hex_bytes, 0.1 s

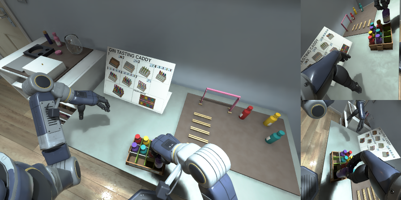R 34 523 161, -1 100 1, -64 -1 77, 14, tips 15 32 125, 24 60 125, 6 62 126, -10 43 56, -22 42 51. L -249 527 352, 0 100 0, -92 0 -39, 96, tips 15 12 123, 21 -106 124, 4 -106 125, -13 -107 122, -28 -104 102. Base. Camera 710, 0 78 63, 100 0 0

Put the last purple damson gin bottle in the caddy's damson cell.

7FE7FF831800800800FE9800800800800800800800800800800800800800800800800800800800800800000800800800800800800800800800800800800800800800800800800
